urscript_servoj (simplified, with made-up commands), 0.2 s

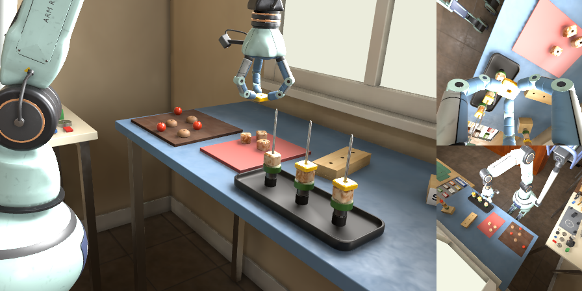R joints 10 5 95 2 69 -21, 428 -74 195, -1 0 -100, 99 17 0, 31, tips 0 -22 131, 21 11 132, -22 12 132. Torso joints 190. Base. Camera -32 -816 405, 41 84 -35, 90 -43 3
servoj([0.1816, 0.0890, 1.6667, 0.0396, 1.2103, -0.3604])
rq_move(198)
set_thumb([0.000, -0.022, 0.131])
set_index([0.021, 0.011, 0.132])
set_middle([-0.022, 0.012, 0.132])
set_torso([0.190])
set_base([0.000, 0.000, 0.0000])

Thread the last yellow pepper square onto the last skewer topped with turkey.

servoj([0.2716, 0.1379, 1.5667, 0.0466, 1.2626, -0.4484])
rq_move(225)
set_thumb([0.000, -0.019, 0.129])
set_index([0.011, 0.010, 0.127])
set_middle([-0.012, 0.009, 0.127])
